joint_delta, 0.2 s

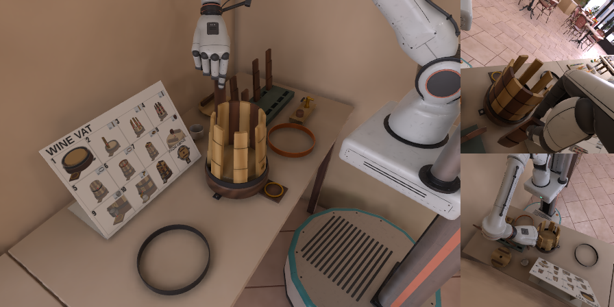R joints -18 42 68 -115 -109 90, 584 279 1032, 2 -2 -100, -75 67 -2, 0, tips 21 51 176, 23 78 178, 9 64 89, -15 61 79, -31 59 72. Torso joints 573. Camera -69 865 1533, 53 -51 -68, -69 -72 0

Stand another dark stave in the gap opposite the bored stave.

R480532446514431504500t502514495i502486495m500500500r500500499l501499501
